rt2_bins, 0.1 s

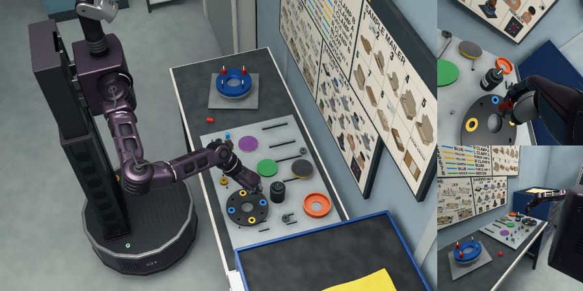R 407 -466 117, 0 0 -100, 81 -58 0, 12, tips 13 27 104, 20 52 105, 6 51 105, -8 34 49, -18 34 44. Base. Camera 129 -1400 1577, 12 61 -78, 96 -28 -7

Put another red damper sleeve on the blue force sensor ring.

0 130 138 129 129 128 131 255 128 128 128 128 128 128 128 128 128 128 128 128 128 128 128 128 128 128
